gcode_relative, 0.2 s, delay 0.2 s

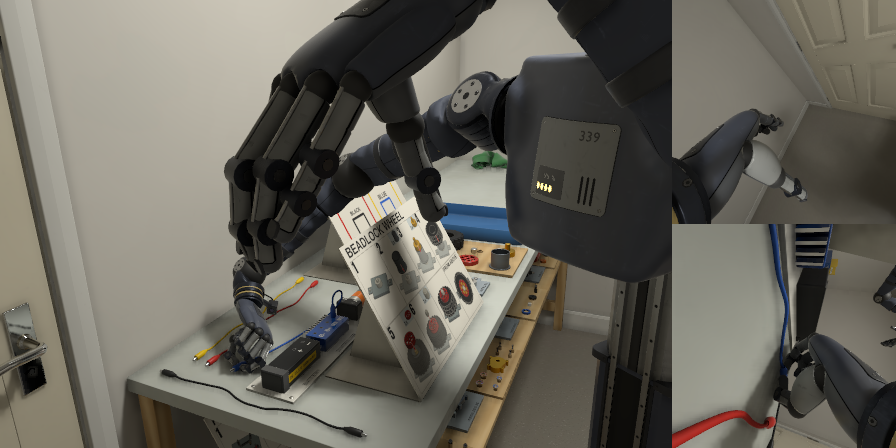R 486 -439 3, 73 31 -61, -39 92 0, 1, tips 18 35 106, 19 57 108, 7 44 66, -10 40 59, -21 39 53. L 575 237 503, 0 0 -100, -100 0 0, 96, tips 15 12 123, 21 -106 124, 4 -106 125, -13 -107 122, -28 -104 102. Camera 718 513 600, -42 -86 -31, -89 45 -4

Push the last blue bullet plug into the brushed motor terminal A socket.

T1 G91 G1 X-13.0 Y-8.2 Z14.3 A0.6 B5.2 C-1.8 S0.0
T1 M100 (thumb) -1.0 -6.0 3.1
T1 M100 (index) -1.2 4.9 3.1
T1 M100 (middle) 0.0 0.0 -1.0
T1 M100 (ring) -0.9 0.7 -0.2
T1 M100 (little) -0.3 1.0 -1.0
